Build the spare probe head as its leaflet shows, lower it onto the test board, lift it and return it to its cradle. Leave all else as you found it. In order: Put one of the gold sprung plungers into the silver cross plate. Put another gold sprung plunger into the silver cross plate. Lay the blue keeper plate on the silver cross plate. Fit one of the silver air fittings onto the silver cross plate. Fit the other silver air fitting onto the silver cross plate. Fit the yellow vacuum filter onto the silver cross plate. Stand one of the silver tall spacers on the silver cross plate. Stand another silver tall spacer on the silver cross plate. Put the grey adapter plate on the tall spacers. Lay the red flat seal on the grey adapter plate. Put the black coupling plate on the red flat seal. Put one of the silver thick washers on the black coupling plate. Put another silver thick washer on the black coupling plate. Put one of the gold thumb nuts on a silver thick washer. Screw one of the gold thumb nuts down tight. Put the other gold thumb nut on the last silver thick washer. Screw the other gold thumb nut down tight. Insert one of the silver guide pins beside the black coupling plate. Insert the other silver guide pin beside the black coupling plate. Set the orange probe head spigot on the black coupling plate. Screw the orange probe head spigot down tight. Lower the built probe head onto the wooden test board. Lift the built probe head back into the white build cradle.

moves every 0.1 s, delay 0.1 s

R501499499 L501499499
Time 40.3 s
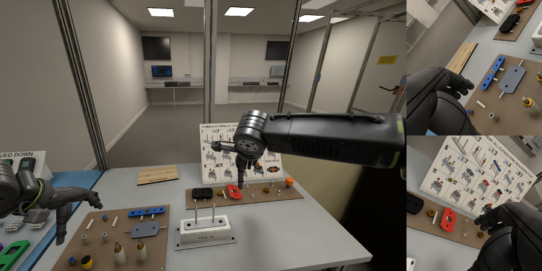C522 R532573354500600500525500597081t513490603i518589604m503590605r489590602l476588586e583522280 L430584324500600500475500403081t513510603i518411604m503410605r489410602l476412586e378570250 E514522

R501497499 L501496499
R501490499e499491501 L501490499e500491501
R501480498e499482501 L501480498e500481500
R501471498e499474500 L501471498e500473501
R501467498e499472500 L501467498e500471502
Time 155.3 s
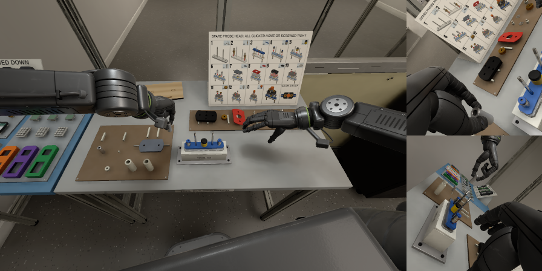C554 R548606330458591507411458516081t513490603i518589604m503590605r489590602l476588586e628556267 L481591329499600500459500409002t512471604i514449605m506463554r492466549l483468545e400530279 E487553

L544496496e537496524
L535500497501500499500e530500519
L522504498e521503513
L511507499
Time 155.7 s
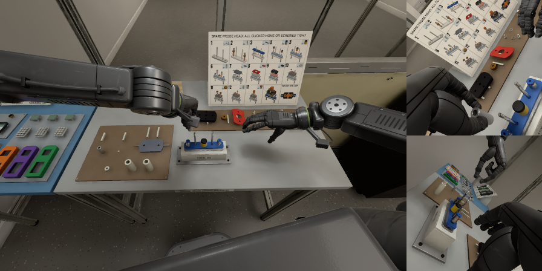C554 R548606330458591507411458516081t513490603i518589604m503590605r489590602l476588586e628556267 L495590328500600500459500409002t512471604i514449605m506463554r492466549l483468545e413528288 E487553

L503506499
hold
L499501498
hold
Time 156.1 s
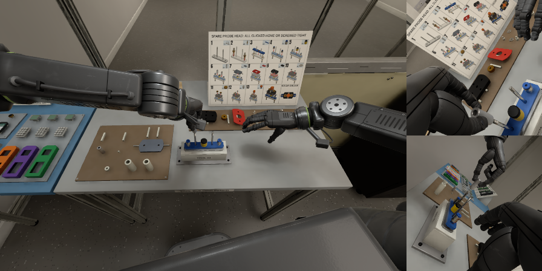C554 R548606330458591507411458516081t513490603i518589604m503590605r489590602l476588586e628556267 L497592328500600501459501409002t512471604i514449605m506463554r492466549l483468545e416529290 E487553

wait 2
L499502499501500500500
L499504499502500499500
L499505498
L499504498
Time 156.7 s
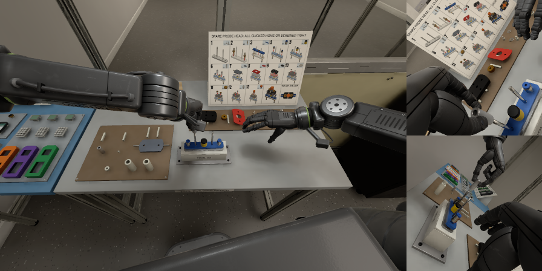C554 R548606330458591507411458516081t513490603i518589604m503590605r489590602l476588586e628556267 L497593328500600501459501409002t512471604i514449605m506463554r492466549l483468545e415529290 E487553

L499504498501500500500
L499504499
L499504499
L499503499
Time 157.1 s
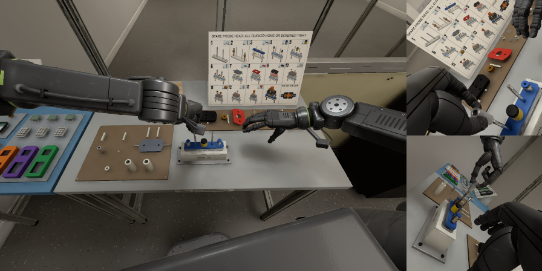C554 R548606330458591507411458516081t513490603i518589604m503590605r489590602l476588586e628556267 L497594328501600503459503409002t512471604i514449605m506463554r492466549l483468545e415531290 E487553

L499502499
hold
hold
hold
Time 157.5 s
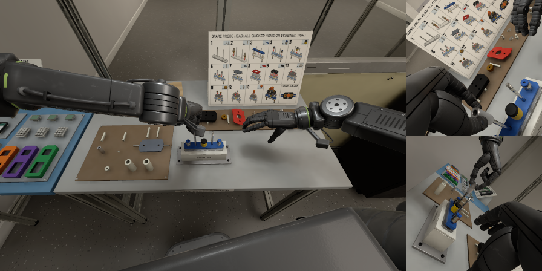C554 R548606330458591507411458516081t513490603i518589604m503590605r489590602l476588586e628556267 L497595328501600503459503409002t512471604i514449605m506463554r492466549l483468545e415531290 E487553

L499503498
L499506498
L499511498
L500515499
L500519499
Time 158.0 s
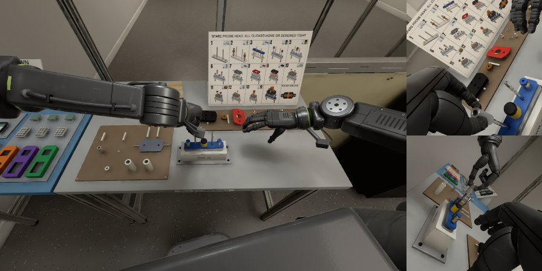C554 R548606330458591507411458516081t513490603i518589604m503590605r489590602l476588586e628556267 L497597328500600503459503409002t512471604i514449605m506463554r492466549l483468545e415532291 E487553

L500522499
L499523499e504514505
L499522499e502513504
L499520499e504512504
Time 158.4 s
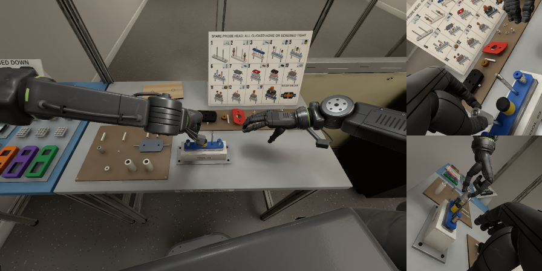C554 R548606330458591507411458516081t513490603i518589604m503590605r489590602l476588586e628556267 L497604328500600503459503409002t512471604i514449605m506463554r492466549l483468545e416537292 E487553

L499517498
L499513498
L499511498l500501500
Li501506498
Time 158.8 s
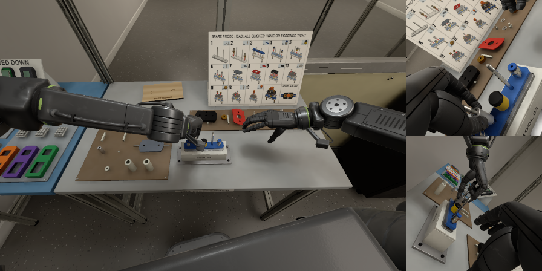C554 R548606330458591507411458516081t513490603i518589604m503590605r489590602l476588586e628556267 L497609329501600503459503409002t513471604i514450605m505463552r492466549l483468545e416540293 E487553

hold
hold
hold
Lt500495499i500504499
Lt500501500i500501500
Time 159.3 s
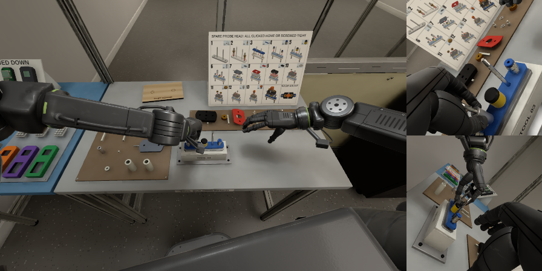C554 R548606330458591507411458516081t513490603i518589604m503590605r489590602l476588586e628556267 L497611328501600503459503409003t513471604i514448605m505463554r492466549l483469545e416542293 E487553

Lt500502500i500499500
Lt500502500i500499500
Lt500502500i500498500
Lt500503500i500497500
hold
Li500499500
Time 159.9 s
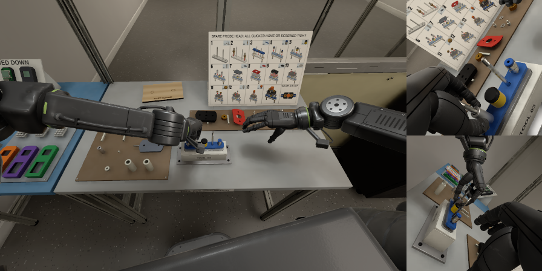C554 R548606330458591507411458516081t513490603i518589604m503590605r489590602l476588586e628556267 L497611328501600503459503409007t513474604i514445605m505463554r492466549l483469545e417542293 E487553

hold
Li500501500
Lm500500499
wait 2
L500496498t500501500
L500491498t500503500i500498500m500500504r500500502l500499502
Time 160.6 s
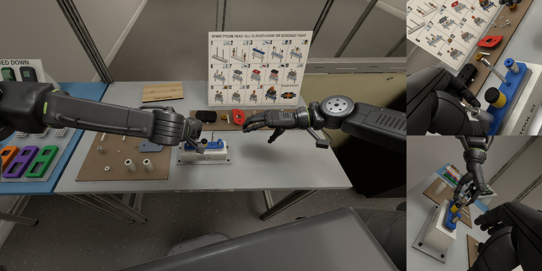C554 R548606330458591507411458516081t513490603i518589604m503590605r489590602l476588586e628556267 L497611328501600503459503409008t513475604i514446605m505463553r492466549l483469545e417542293 E487553

L500484499i499497500r500500503
L499477499t500503500m500500509l500500502
L499470499m500500507
L496466499m500500506r500500502l500500501e495476492
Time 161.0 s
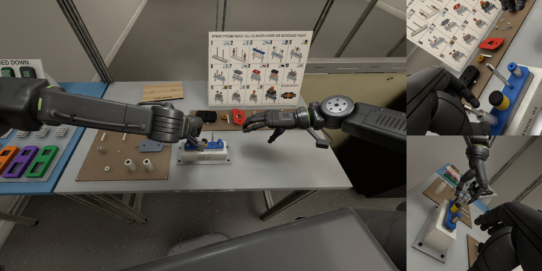C554 R548606330458591507411458516081t513490603i518589604m503590605r489590602l476588586e628556267 L497608328501600503459503409012t513478604i513443605m505464558r492466552l482468547e416539293 E487553

L482468499m500500501l500500501e484477485
L465474500e469481476
L447483500r500500502l500500501e456490467
L437491500499500500500e451497461
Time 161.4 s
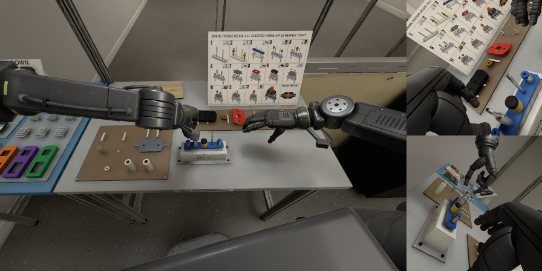C554 R548606330458591507411458516081t513490603i518589604m503590605r489590602l476588586e628556267 L493597328501600503459503409013t513479604i513442605m505464563r492466553l482468548e411532289 E487553

L432497500l500499501e451502457
L431501500e455505455
L432504500e459507454
L432506500e463510454
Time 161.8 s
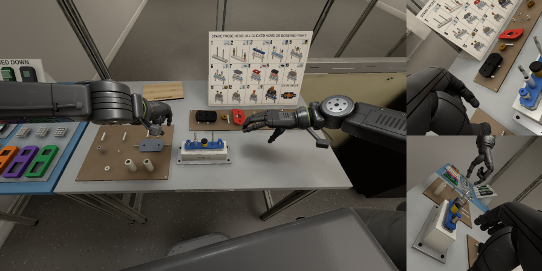C554 R548606330458591507411458516081t513490603i518589604m503590605r489590602l476588586e628556267 L472595329501600502459503409013t513479604i513442605m505464563r492466555l482468549e396532275 E487553

L432508500l500500501e467511454
L431509500e472511455
L432512500499500501500
L432514500
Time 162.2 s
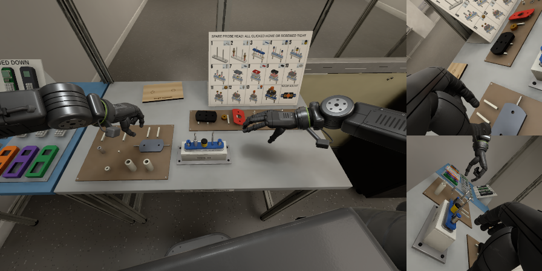C554 R548606330458591507411458516081t513490603i518589604m503590605r489590602l476588586e628556267 L451598329501600502459502409013t513479604i513442605m505464563r492466555l482467550e384536260 E487553

L433517500
L434519500
L438523500
L443526500
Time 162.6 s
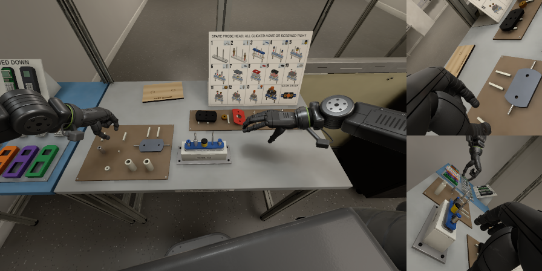C554 R548606330458591507411458516081t513490603i518589604m503590605r489590602l476588586e629556267 L429603330501600501459501409013t513479604i513442605m506464563r492466555l482467550e378541248 E487553

L452528500499500501500
L461530500e498510496
L473529500e500506502
L484527499e500509503
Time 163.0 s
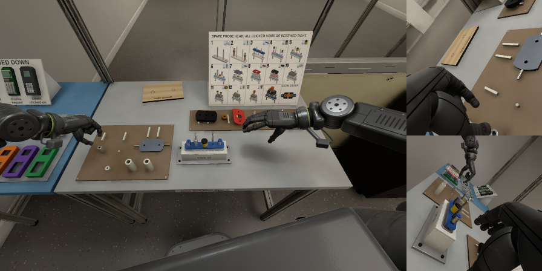C554 R548606330458591507411458516081t513490603i518589604m503590605r489590602l476588586e629556268 L412612330500600500459500409013t513479604i513442605m505464563r492466555l482467550e377546243 E487553

L493520499e500511503
L497514499500499500500
L499508499
hold
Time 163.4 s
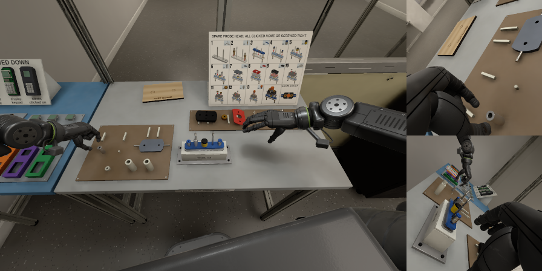C554 R548606330458591507411458516081t513490603i518589604m503590605r489590602l476588586e629556267 L408620330500600500459500409013t513479604i513442605m506464563r492466555l482467550e377549243 E487553

hold
hold
hold
L503503500
L505506500
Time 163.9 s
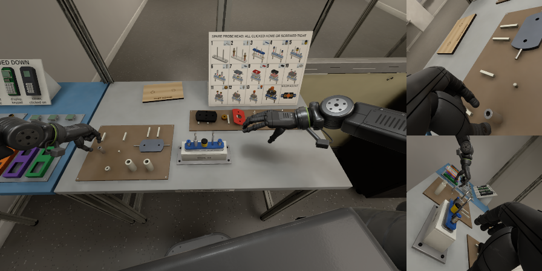C554 R548606330458591507411458516081t513490603i518589604m503590605r489590602l476588586e629556268 L408621330500600500460500409013t513479604i513442605m506464563r492466555l482467550e377549244 E487553

L505511500
L503514500
L501514499
L501511499
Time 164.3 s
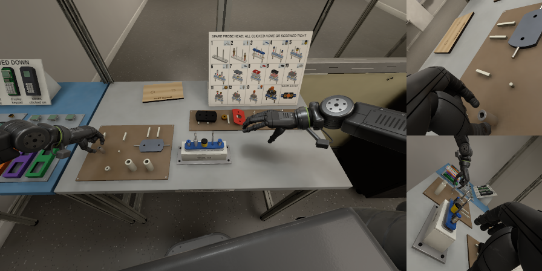C554 R548606330458591507411458516081t513490603i518589604m503590605r489590602l476588586e629556268 L409624331500600500460500409013t513479604i513442605m506464563r492466555l482467550e377550245 E487553

L501507499
hold
hold
hold
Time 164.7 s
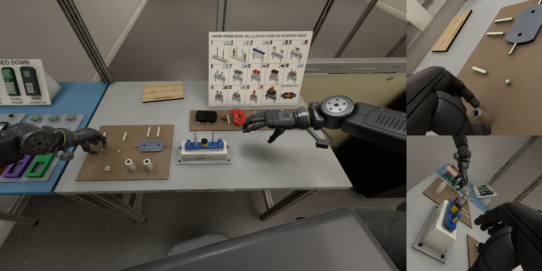C554 R548606330458591507411458516081t513490603i518589604m503590605r489590602l476588586e629556267 L410627331500600500460500409013t513479604i513442605m506464563r492466555l482467550e377551246 E487553

Lt500498500i500502500
Lt500495500i500504500
Li500504500
Lt500496500i500505500
Lt500496500i500505500
Lt500496500i500505500
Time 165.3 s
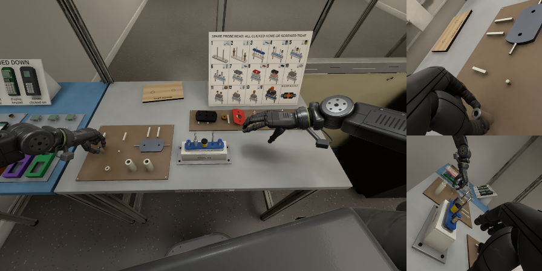C554 R548606330458591507411458516081t513490603i518589604m503590605r489590602l476588586e629556267 L410627331500600500460500409006t513474604i513447605m506464563r492466555l482467550e377551246 E487553

Lt500496500i501505500
Lt500498499i500503499
Lt500494498i501507497m500500498r499500499l501500498
Lt501489496i502511495m500500497r500500497
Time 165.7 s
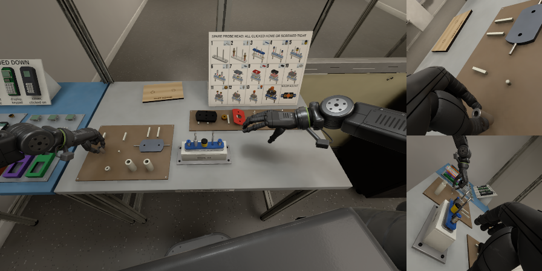C554 R548606330458591507411458516081t513490603i518589604m503590605r489590602l476588586e629556268 L410627331500600500460500409004t513473605i513450606m506464562r492466555l482467550e377551246 E487553

Lt501488496
Li502510497m500500497l501500498
Lm500500497r500500498l501500498
Lr500500498
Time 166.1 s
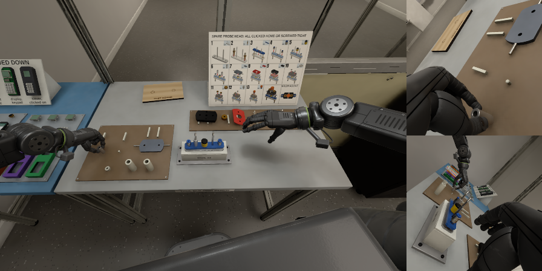C554 R548606330458591507411458516081t513490603i518589604m503590605r489590602l476588586e629556268 L410627331500600500460500409002t513472604i514450605m506464559r492466552l483467548e377551246 E487553

Li501511496m500500497r499500498l500500498
hold
Lt502490497m500500497r500500498l500500498
Ll501501500
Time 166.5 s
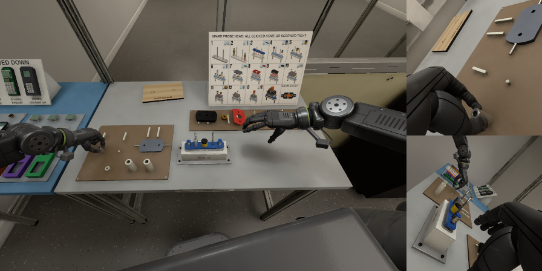C554 R548606330458591507411458516081t513490603i518589604m503590605r489590602l476588586e629556267 L410627331500600500460500409002t512472604i513450605m506464556r492466550l483467546e377551246 E487553

Lm500500499
hold
hold
Lt501489497
hold
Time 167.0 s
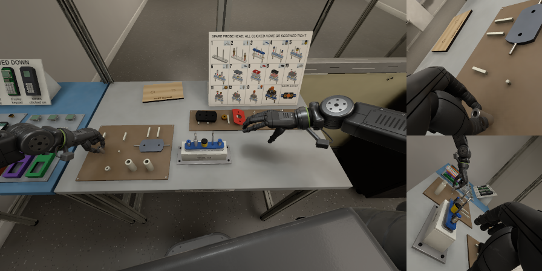C554 R548606330458591507411458516081t513490603i518589604m503590605r489590602l476588586e629556267 L410627331500600500460500409002t513472604i513451605m506464554r492466549l483468546e377551246 E487553

hold
hold
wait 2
L500492499
L500483499
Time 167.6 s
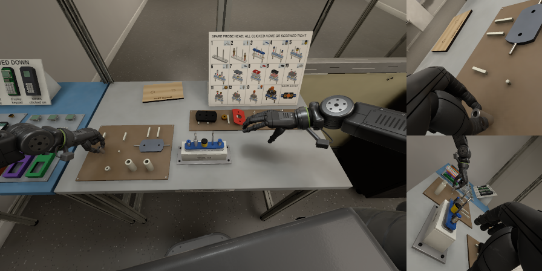C554 R548606330458591507411458516081t513490603i518589604m503590605r489590602l476588586e629556267 L410627331500600500460500409002t513472604i513451605m506464554r492466549l483468546e377551246 E487553

L504472499
L510466498500501500500
L521462498
L533460498e502484504
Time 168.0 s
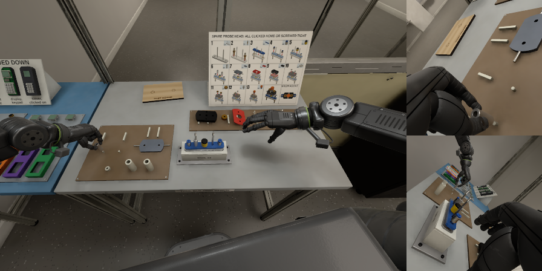C554 R548606330458591507411458516081t513490603i518589604m503590605r489590602l476588586e629556267 L411620331500600500460500409002t513472604i513451605m506464554r492466549l483468546e377549244 E487553

L546461498
L557463498
L564467498
L567471498
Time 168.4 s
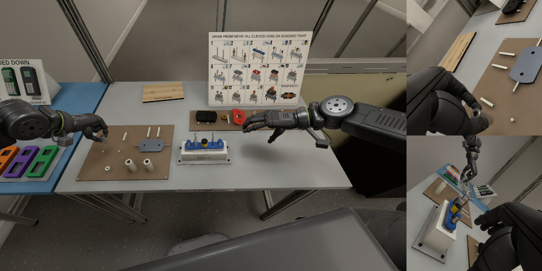C554 R548606330458591507411458516081t513490603i518589604m503590605r489590602l476588586e629556268 L423608330500600500459500409002t513472604i513451605m506464554r492466549l483468546e378544247 E487553

L569475497e518480537
L570478497
L571480497
L572482497
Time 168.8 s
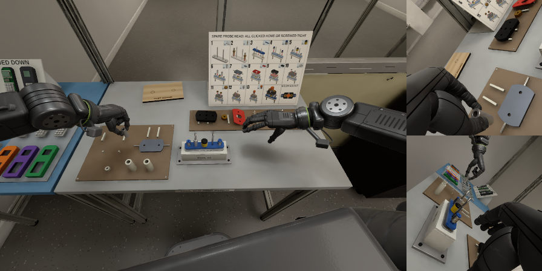C554 R548606330458591507411458516081t513490603i518589604m503590605r489590602l476588586e629556267 L445599330500600500459500409002t513472604i513451605m506464554r492466549l483468546e383538258 E487553

L572484497
L572486497e542484548
L572487497e547485547
L572488497e550485544
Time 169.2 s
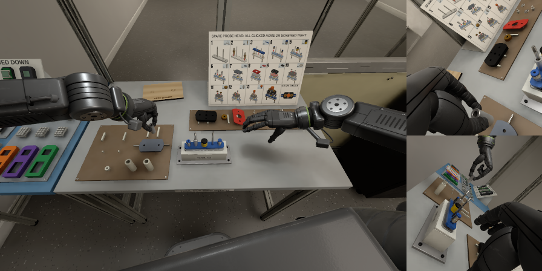C554 R548606330458591507411458516081t513490603i518589604m503590605r489590602l476588586e628556267 L468593329500600500459500409002t513472604i513451605m506464554r492466549l483468546e393533273 E487553

L571490496e554489541
L569492496e556491537
L564493497
L557495497
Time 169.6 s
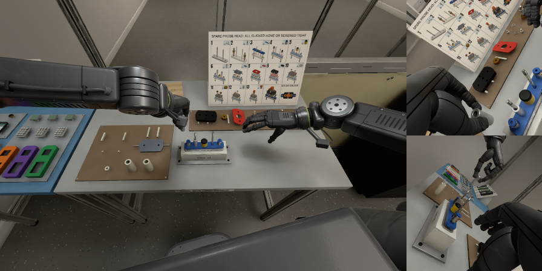C554 R548606330458591507411458516081t513490603i518589604m503590605r489590602l476588586e628556267 L491590329500600500459500409002t513472604i513451605m506464554r492466549l483468546e411528287 E487553

L547498497
L537501497
L523505498
L512508498
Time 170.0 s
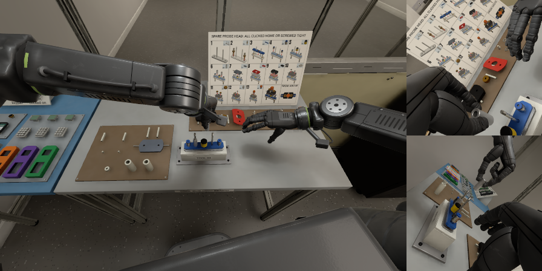C554 R548606330458591507411458516081t513490603i518589604m503590605r489590602l476588586e628556267 L508590328500600500459499409002t513472604i513451605m506464554r492466549l483468546e425528294 E487553

L503507498
hold
hold
L499500499
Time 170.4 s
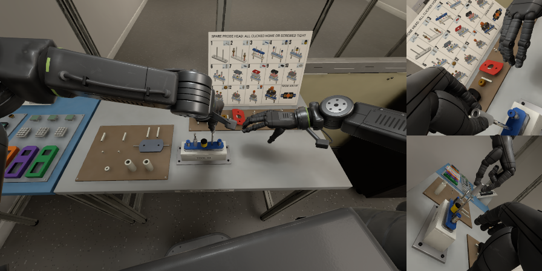C554 R548606330458591507411458516081t513490603i518589604m503590605r489590602l476588586e628556267 L511592328500600500459500409002t513472604i513451605m506464554r492466549l483468546e428530295 E487553

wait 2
L500502499
L500504500
L500505500501500500500
L499504500
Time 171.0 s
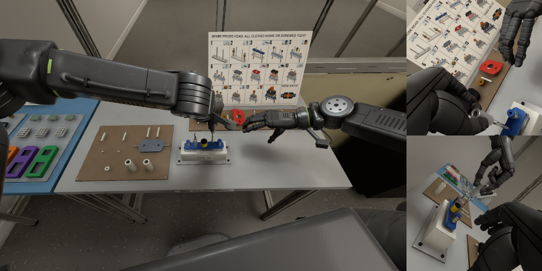C554 R548606330458591507411458516081t513490603i518589604m503590605r489590602l476588586e628556267 L511593328500600500459500409002t513472604i513451605m506464554r492466549l483468546e428530296 E487553

L499504499
L499504499e501499500
L499504499
L499503499
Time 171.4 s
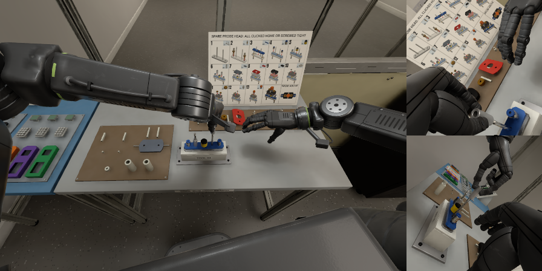C554 R548606330458591507411458516081t513490603i518589604m503590605r489590602l476588586e628556267 L511594329500600501459501409002t513472604i513451605m506464554r492466549l483468546e428531296 E487553

hold
hold
hold
L499503498
L500507498
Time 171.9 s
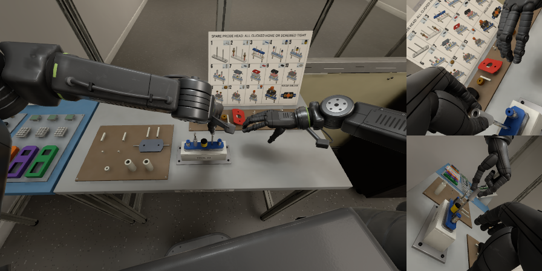C554 R548606330458591507411458516081t513490603i518589604m503590605r489590602l476588586e628556267 L511595329500600501459501409002t513472604i513451605m506464554r492466549l483468546e429531296 E487553

L500511498
L500515499
L499518499
L499522499
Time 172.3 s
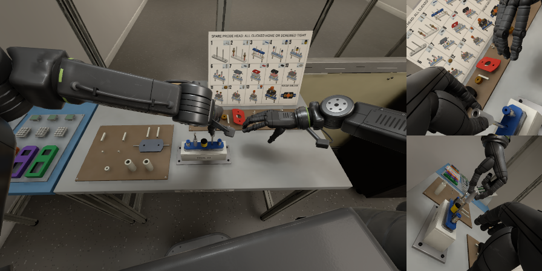C554 R548606330458591507411458516081t513490603i518589604m503590605r489590602l476588586e628556267 L512598329500600501459501409002t513472604i513451605m506464554r492466549l483468546e429533297 E487553

L499523499
L499523499
L499520499
L499517498
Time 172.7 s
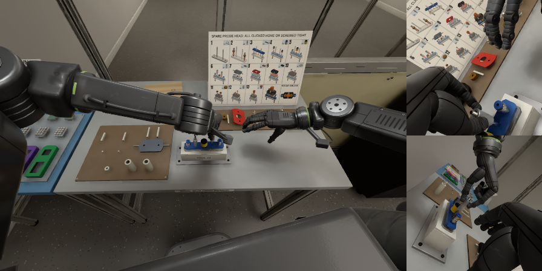C554 R548606330458591507411458516081t513490603i518589604m503590605r489590602l476588586e628556267 L512605329500600501459501409002t513472604i513451605m506464554r492466549l483468546e430538298 E487553

L499513498
L499510498l499500500e502504501
L500509498i501506498
hold
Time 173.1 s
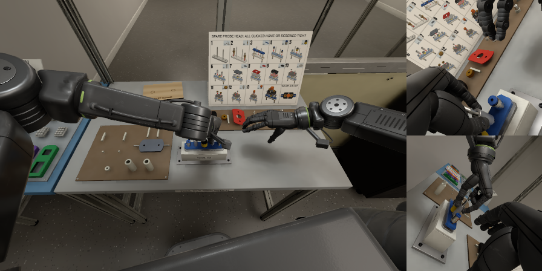C554 R548606330458591507411458516081t513490603i518589604m503590605r489590602l476588586e628556268 L511610329500600501459501409003t514472605i513451605m506463553r492466549l483468546e430541299 E487553

hold
L500500498i501507498
Lt500489497
hold
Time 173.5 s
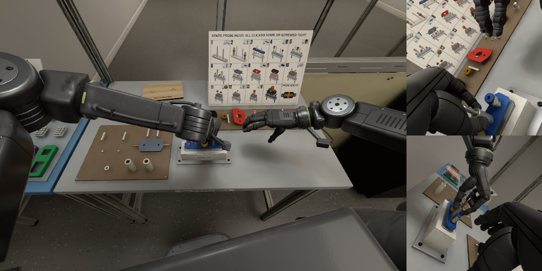C554 R548605330458591507411458516081t513490603i518589604m503590605r489590602l476588586e628556267 L511611329500600501459501409002t513471604i513450605m506463554r492466549l482468546e431540299 E487553

L500500499500500500500t500495499i501504499
Lt501500500i500501500
Lt500501500i500499500
Lt500502500i499498500
Lt500502500i500498500
Lt500502500i500497500
Lt500504500i500496500
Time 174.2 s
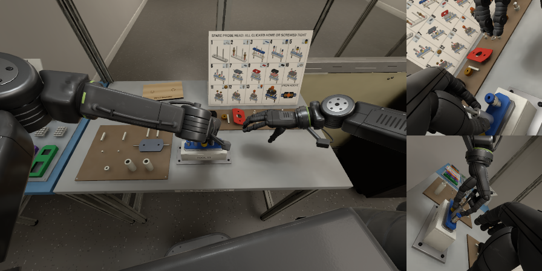C554 R548605330458591507411458516081t513490603i518589604m503590605r489590602l476588586e628556267 L511611329501600500459501409006t513474605i513448605m506464554r492466549l482468546e430540299 E487553

Lt500503500
hold
hold
L500497498
L500492498
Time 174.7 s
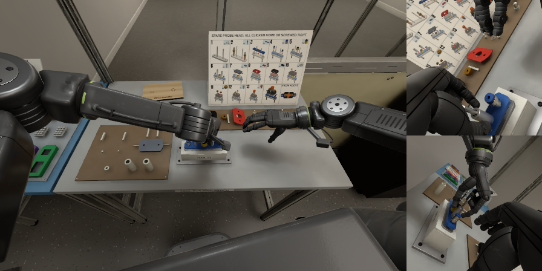C554 R548605330458591507411458516081t513490603i518589604m503590605r489590602l476588586e628556267 L511611329501600500459501409011t513477605i513444605m506464554r492466549l482468546e430541299 E487553

L500486498
L500479498m500500499
L500474499
L500471499
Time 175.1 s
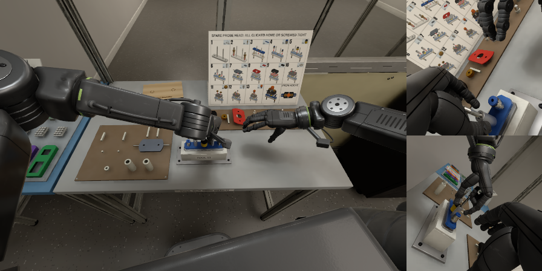C554 R548605330458591507411458516081t513490603i518589604m503590605r489590602l476588586e628556267 L511607329501600500459501409011t513477605i513444605m506464554r492466549l482468546e430539298 E487553

L499473499m500500504r500500503l500500501
L499478499m500500505e499486497
L499484499m500499506r500501503l500499503e501489498
Lt499500500r500500502e501492499
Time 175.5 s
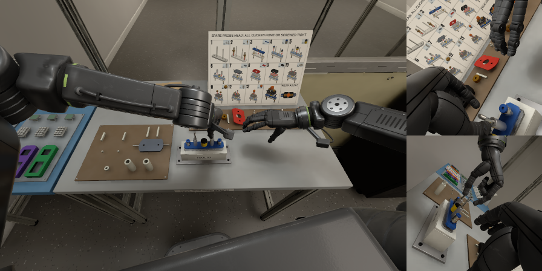C554 R548605330458591507411458516081t513490603i518589604m503590605r489590602l476588586e628556267 L511599329500600501459501409011t513478605i513444605m506464556r492467551l482468546e429534297 E487553

Lm500499503
Lr500500502l501500501
Ll501500501
Lm500500501
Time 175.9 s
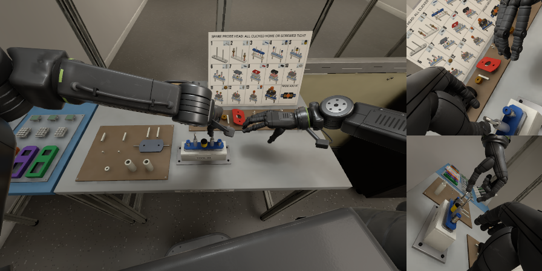C554 R548606330458591507411458516081t513490603i518589604m503590605r489590602l476588586e628556267 L511598329500600500459501409012t513478605i513444605m506463561r492467554l482468549e429532297 E487553

Li500499500l500500501
Lt500504501i499495501r499500501
Lt500513502i499484502
Lt500524500i499475500m500500501r500499501
Lt500528498i500474497
Lt500522497i501482497
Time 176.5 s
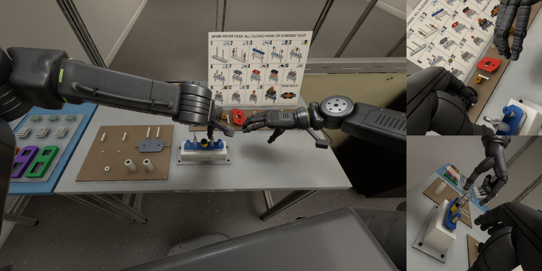C554 R548606330458591507411458516081t513490603i518589604m503590605r489590602l476588586e628556267 L511598329500600500459501409030t512489607i512429607m506463562r492467555l482468550e429532297 E487553

hold
hold
hold
L495499499500498500500t500496501i500501500
